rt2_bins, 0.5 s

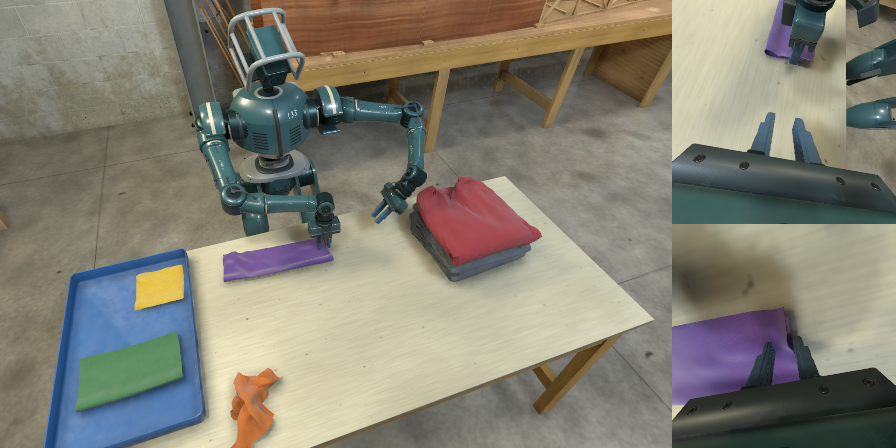R 406 85 813, 0 -4 -100, 0 100 -4, 27. L 413 290 907, 0 -64 -77, -100 0 0, 26. Base. Camera 1403 -185 1938, -68 22 -70, 30 95 0

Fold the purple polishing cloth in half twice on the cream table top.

0 128 124 128 124 128 128 217 128 128 128 128 128 128 195 128 128 128
